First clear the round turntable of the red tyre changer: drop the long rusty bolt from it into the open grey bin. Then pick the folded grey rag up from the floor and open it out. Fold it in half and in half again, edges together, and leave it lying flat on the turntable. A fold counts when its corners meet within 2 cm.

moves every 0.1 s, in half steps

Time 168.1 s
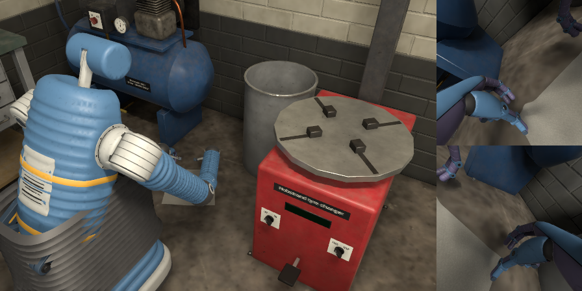C539 R487883679501600509503491600057t515505643i524577642m506577642r491531570e479794536 L427883685501600508488508401056t515494644i524423642m506423642r491468570e323810588

R500504503494500502500t500504500i500497500m500497500 L498502501494498502500t500496500i500503500m500503500
R500510507487500502500t500507501i500493500m500493500 L500508503487496502500t500493500i500507500m500507500
R501510509483500500500t500510501i500491500m500490500 L501510502484494502500t500490500i500510500m500510500
R504510509484500499500t500505500i500490500m500494500 L502510499483494500500t499495500i500510500m500510500
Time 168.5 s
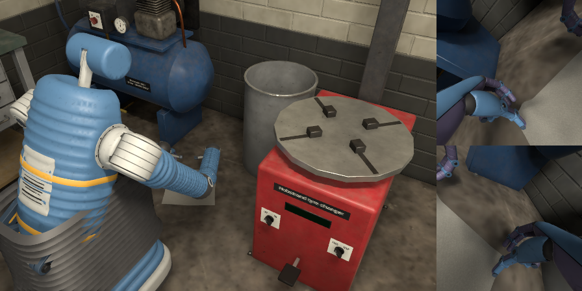C539 R488886680500600500503500600041t515513644i524569642m506568642r491531570e478790543 L427886685500600499491499400037t515483644i524431642m506431642r491468570e325809590

R500512510483500500500t500504500i500496500m500495500e489460560 L500512500483494500500t499496500i500504500m500505500e519494519
R501512509484500499500t500504500i500496500m500496500e490456561 L502510503486494501500m501500500
R502510506490500500500t500509501i499497499m500495499r500500499e490464547 L501512502491496501500t500492500i500502499m500501499r500500499
R500512500t500501500i500499500m500499500r500500501e491478529 L502512499t500499500i500501500m500501500r500501500
